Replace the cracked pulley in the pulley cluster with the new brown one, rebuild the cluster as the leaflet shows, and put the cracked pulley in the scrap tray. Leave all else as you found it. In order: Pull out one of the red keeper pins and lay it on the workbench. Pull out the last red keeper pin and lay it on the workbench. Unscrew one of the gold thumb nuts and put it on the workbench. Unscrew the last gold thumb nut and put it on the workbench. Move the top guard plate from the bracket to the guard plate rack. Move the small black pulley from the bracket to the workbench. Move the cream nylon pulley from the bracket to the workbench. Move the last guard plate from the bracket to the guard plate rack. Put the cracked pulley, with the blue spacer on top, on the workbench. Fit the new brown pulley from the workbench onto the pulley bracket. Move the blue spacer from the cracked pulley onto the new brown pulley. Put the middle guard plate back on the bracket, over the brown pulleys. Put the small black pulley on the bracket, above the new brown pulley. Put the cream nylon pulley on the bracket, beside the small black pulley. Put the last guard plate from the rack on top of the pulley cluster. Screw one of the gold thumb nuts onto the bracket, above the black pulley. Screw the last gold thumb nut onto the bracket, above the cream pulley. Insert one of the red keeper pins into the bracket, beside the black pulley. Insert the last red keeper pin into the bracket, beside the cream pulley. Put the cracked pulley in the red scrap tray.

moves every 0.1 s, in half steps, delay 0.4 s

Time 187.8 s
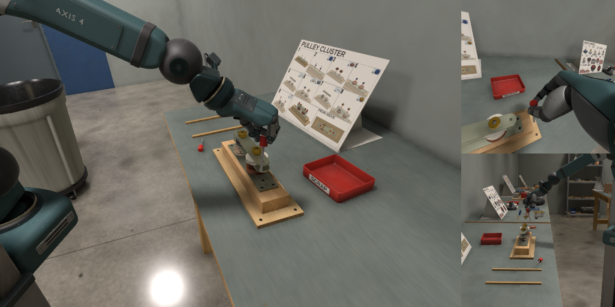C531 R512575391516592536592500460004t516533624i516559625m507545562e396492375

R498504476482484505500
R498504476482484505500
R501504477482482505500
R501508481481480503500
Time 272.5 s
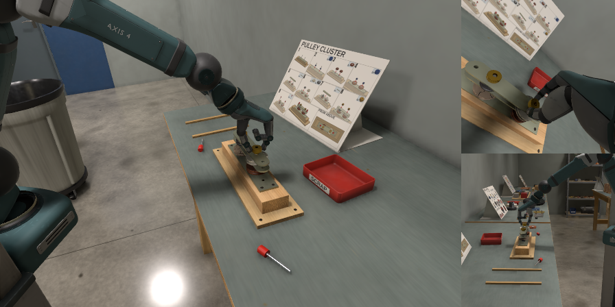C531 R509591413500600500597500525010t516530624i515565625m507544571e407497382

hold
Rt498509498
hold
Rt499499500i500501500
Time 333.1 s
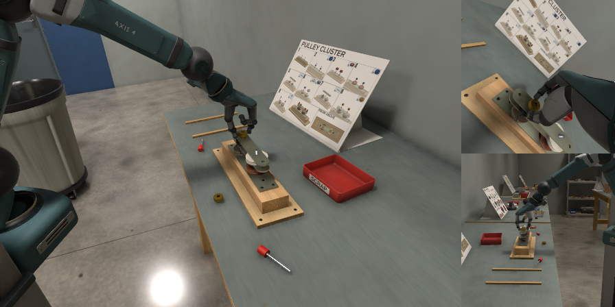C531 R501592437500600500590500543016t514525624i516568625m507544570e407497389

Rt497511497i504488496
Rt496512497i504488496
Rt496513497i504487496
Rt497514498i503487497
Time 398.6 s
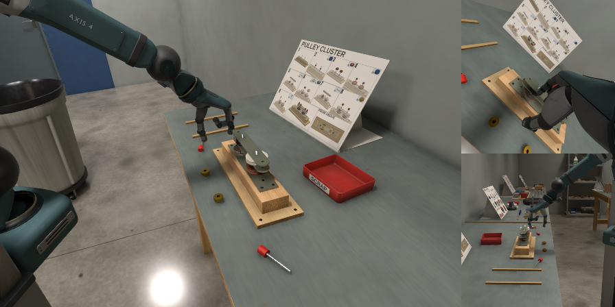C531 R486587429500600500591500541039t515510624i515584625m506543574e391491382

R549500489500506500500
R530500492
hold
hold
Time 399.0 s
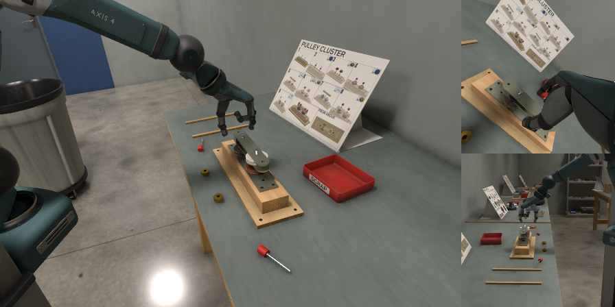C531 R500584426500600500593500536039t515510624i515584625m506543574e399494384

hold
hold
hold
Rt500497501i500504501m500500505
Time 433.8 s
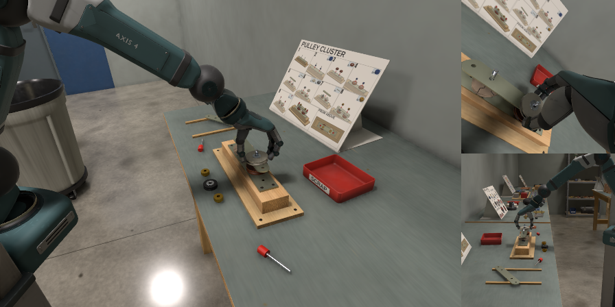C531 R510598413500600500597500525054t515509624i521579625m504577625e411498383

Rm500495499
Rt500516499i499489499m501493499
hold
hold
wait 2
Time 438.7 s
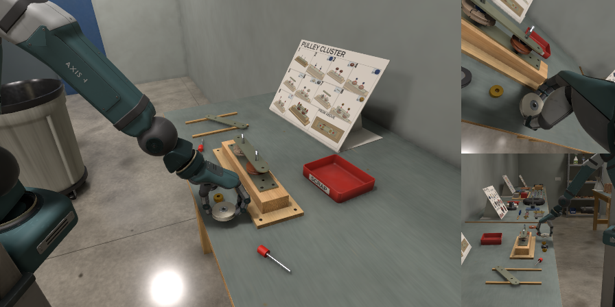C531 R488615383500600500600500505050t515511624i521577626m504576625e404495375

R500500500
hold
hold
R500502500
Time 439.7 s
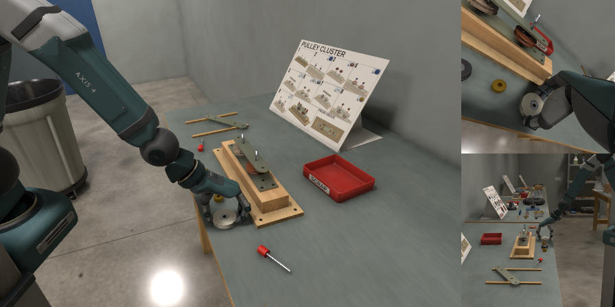C531 R488620383500600500600500505050t515512624i521577626m504576625e408496375

R500500500
hold
hold
hold
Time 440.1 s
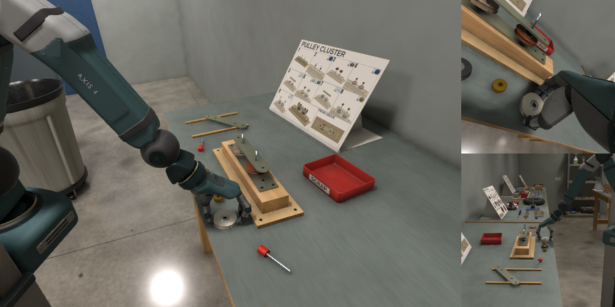C531 R489621383500600500600500505050t515512624i521577626m504576625e408497375

hold
hold
Rt500514499i500491498m500495499
Rt500506500i500496500m500498500
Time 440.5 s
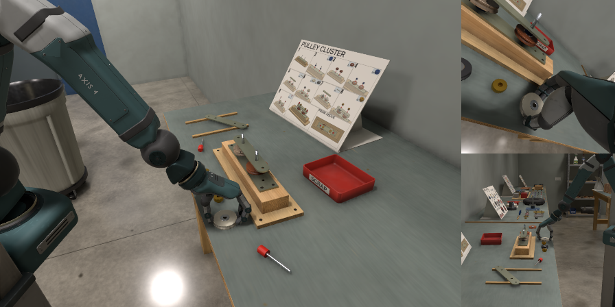C531 R489621383500600500600500505050t515511624i521577626m504575625e408497375

Rt500499500i500501500m500501500
Rt500498500i500503500m500503500
Rt500496500i500504500m500505500
Rt500488500i500515500m500516500
Rt500490500i500513500m500513500
Rt500496500i500508500
hold
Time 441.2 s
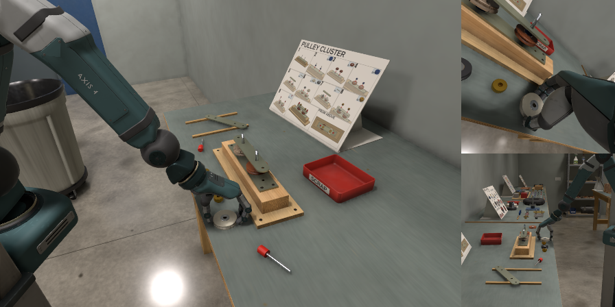C531 R489621383500600500600500505053t515509624i522579626m504577625e408497375

Rt500502500i499499500
hold
hold
R500482500t500502500m501498500
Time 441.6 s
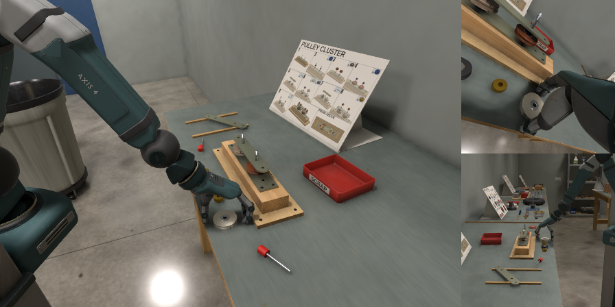C531 R489621383500600500600500505076t515500625i522592626m504591625e408497375

R500464500t500503500i500501500m501499500
R500450500t500507500i500497500m500497500
R501446502t500502500i500501500m500499500
R505442509500498500500t500507500i500496500m500497500
R506440519500494500500t500498500i500499500m500501500
R509438532500492500500m500501500
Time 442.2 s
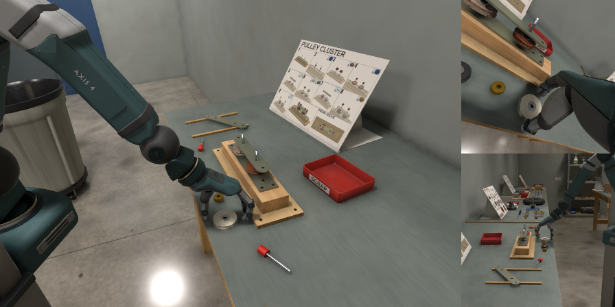C531 R489617383500600500600500505073t515503624i521591626m504590625e405495375

R512440542500490500500m500501500
R515446551500488500500
R518450557500486500500
R517448559500486500500
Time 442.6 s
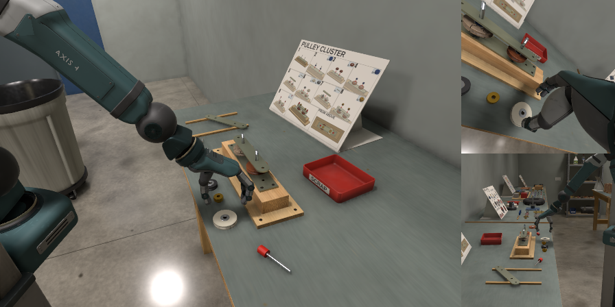C531 R489605385500600500600500507065t515508625i521589626m504588625e397492375

R516446562500488500500
R519452567503488501500
R525462573503488501500
R530476575503488501500
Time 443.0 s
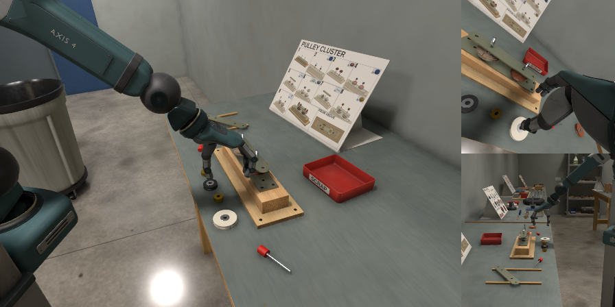C531 R492594394501600500599500515069t515505625i521589626m504589625e392491376

R533488571503490501500
R532494567503492501500
R529500561502492499500
R524516548502494499500
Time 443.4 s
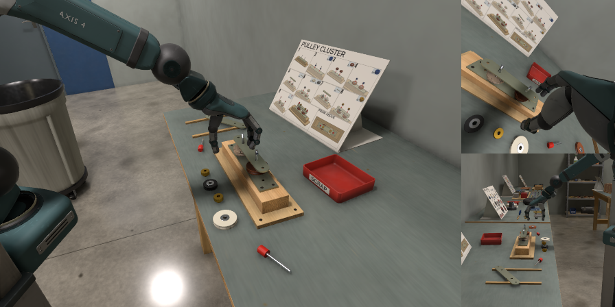C531 R496584407500600500597500524069t515505625i521589626m504589625e393491378

R518532533502496499500
R512542518
R506544506
R500530500
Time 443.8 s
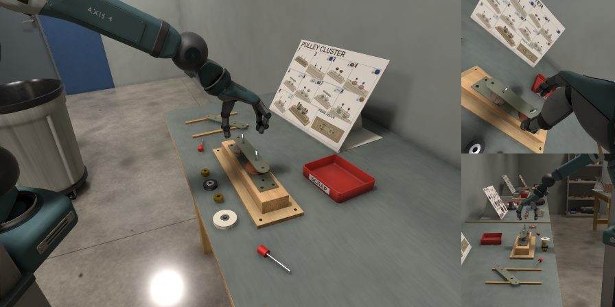C531 R503582421499600501595500530069t515505625i521589626m504589625e400494382

hold
hold
hold
R500508500t500505500i500497500m500495500
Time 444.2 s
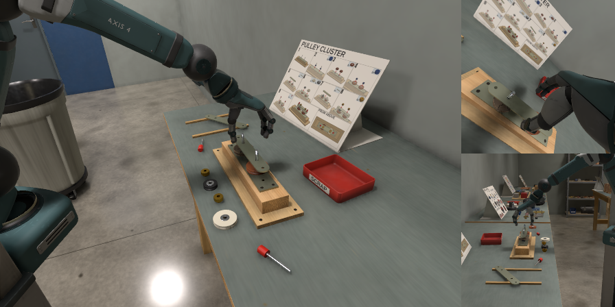C531 R506590425500600502595500532069t515505625i521589626m504589625e406496385

R500514500i500492500
R500520500m500495500
R498520501t500504500i501497500m500495500
R500522500t500504500i501498500
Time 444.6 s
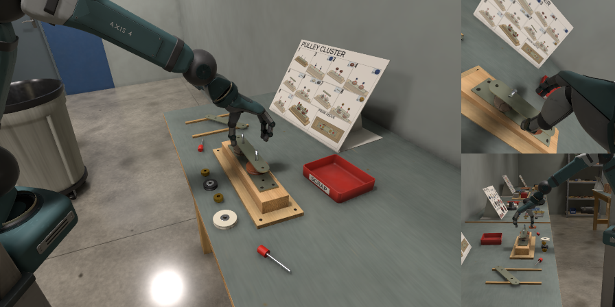C531 R505591425500600502595500532069t515505625i521589626m504589625e407497385

R500524500t500502500m500499500
R502522499t500507499i500494499m500498499
R501518502t500502500i500498500m500499500
R500510500i500501500
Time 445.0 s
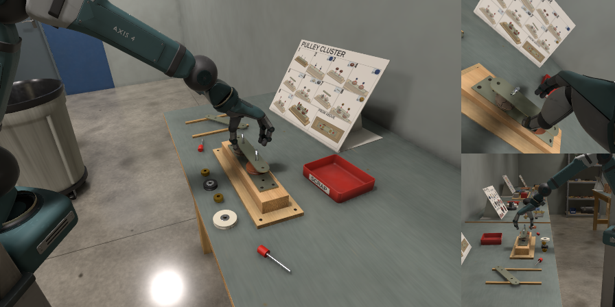C531 R505595425500600502595500532058t515510625i521582626m504583625e408497386

R500504500t500498500
hold
Rt500499500
Rt500505500i500495500m500495500
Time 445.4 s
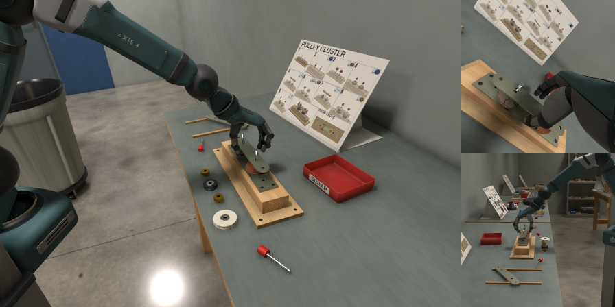C531 R506599425500600502595500532049t515515624i521578625m504581625e410499387

hold
Rt500505500i500495500m500495500
Rt500504500i500494500m500495500
Rt500504500i500494500m500495500
Ri500494500m500495500
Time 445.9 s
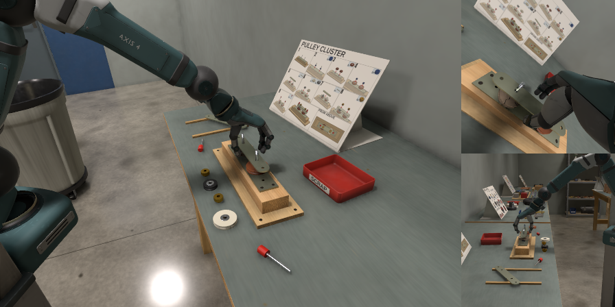C531 R506600425500600502595500532048t515516624i521578626m504578625e410499387

Rt500504500i500493500m500495500
Rt500504500i500493500m500495500
Rt500499500i500498499m500495500
Rt500504499i499495498m500499499
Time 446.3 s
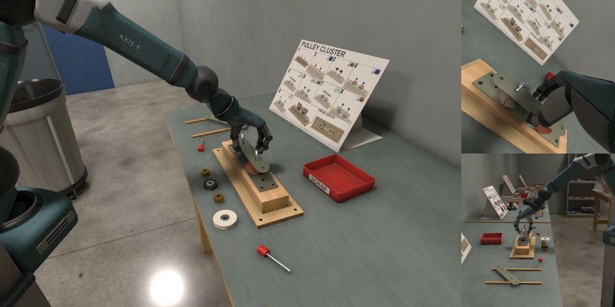C531 R506600425500600502595500532037t515520624i521572626m504573625e410499387

Rt501512497i499490497m500497498
Rt501520495i499486496m500495497
Rt501521495i499484496m500493498
hold
hold
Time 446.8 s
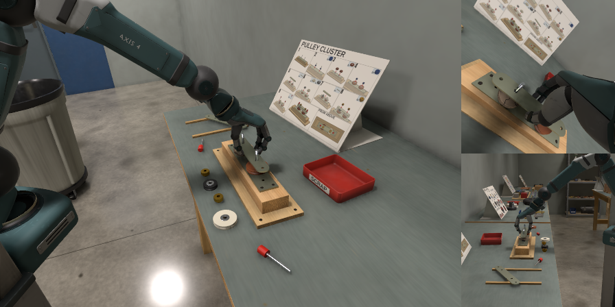C531 R506600425500600502595500532029t515523624i521567625m504568625e410499387

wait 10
R497496499
R497494499
R498492501
R500488500
R497490499t502516496i500483495m500492498
R497486499
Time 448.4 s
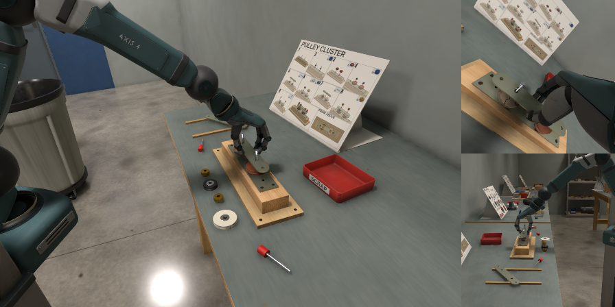C531 R506600425500600502595500532029t515524624i521567626m504568625e410499387

R497486499
R496484497
R495484498
R496484500
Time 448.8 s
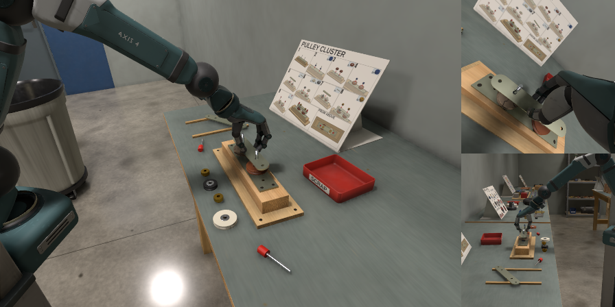C531 R506598425500600502595499532021t515530624i521566626m504566625e410498386

R498484501t501514495i499489496m500492497
R501488502i500494498m500495499
R500500500t499492504i500504503m500500502
Rt499493504i500503503m500500503
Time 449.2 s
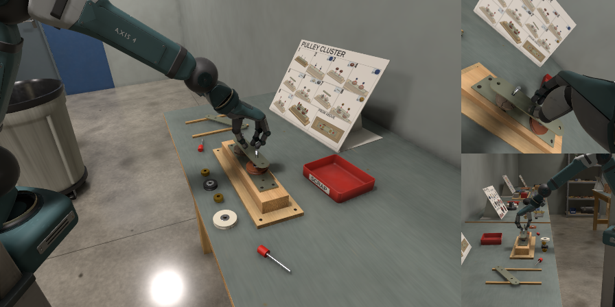C531 R505595425500600502595500532003t517540621i521553622m504561624e408498386

Rt499496503i500502502m500499502
Rt500502501i500497501m500496501
R500500500t500505500i500496500m500495500
Rt500501500i500498500m500499500
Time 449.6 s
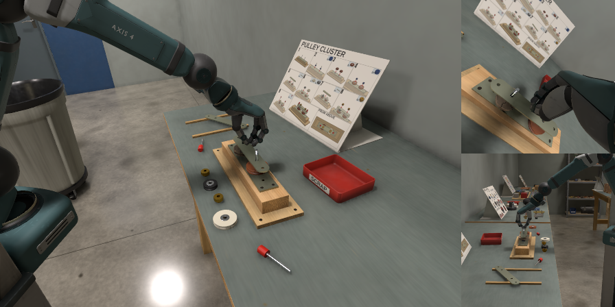C531 R505594425500600502595500532001t516539622i521554624m504557624e407497386

Rt500485500i500518500m500516500
Rt500474500i500524500m500526500
Ri500523500
Ri500514500m500513500
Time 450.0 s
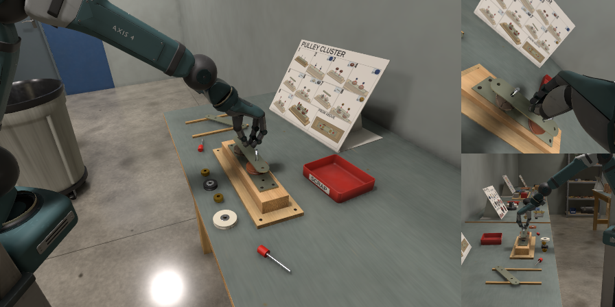C531 R505594425500600502595500532000t515539624i521552626m504554626e408497386

hold
hold
hold
hold
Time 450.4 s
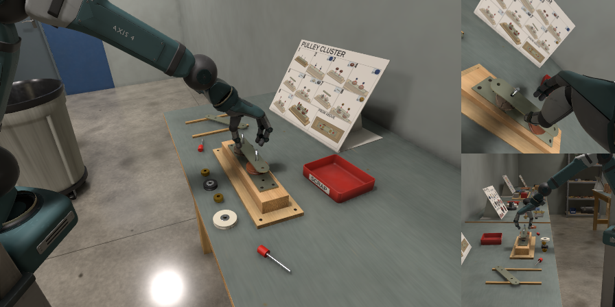C531 R505594425500600502595500532045t515516624i521576626m504577626e408497386

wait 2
R500502500
R501506502
R498512501
R498514501
R497516499
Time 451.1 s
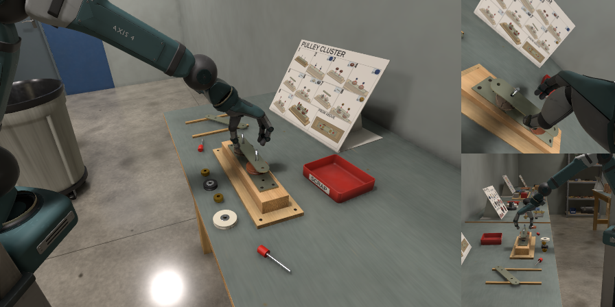C531 R505594425500600502595500532052t515513624i521580626m504580626e408497386

R500516500
R502514499
R499514498
R499512498
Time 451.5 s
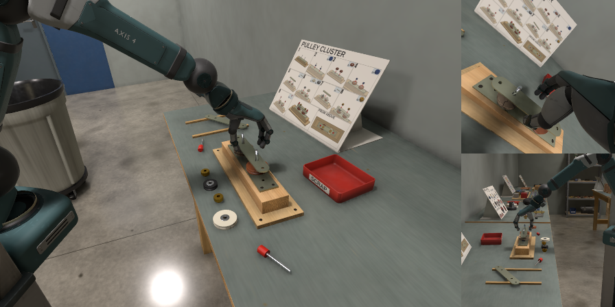C531 R505596425500600502595500532052t515513624i521580626m504580626e408498386

R499510498
R499506498
hold
hold
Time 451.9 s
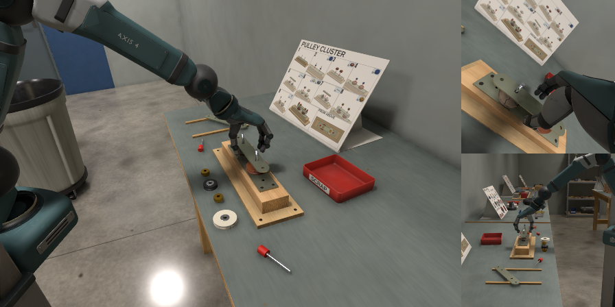C531 R505600425500600502595500532052t515513624i521580626m504580626e410498387

hold
Rt500506500i500494499m500494499
hold
Ri500495500m500495500
Rt500504500i500496500m500495500
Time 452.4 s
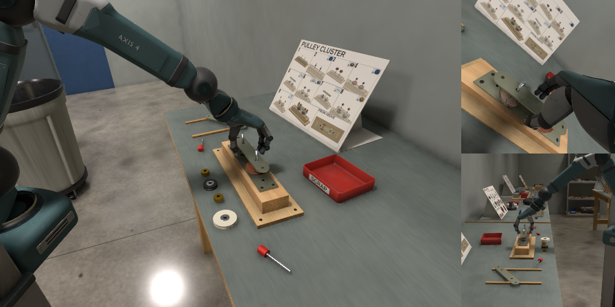C531 R505601425500600502595500532052t515513624i521580626m504580626e410499387

Rt500504500i500496500m500496500
Ri500495500m500495500
Rt500504500i500495500m500495500
Rt500504500i500501500m500501500
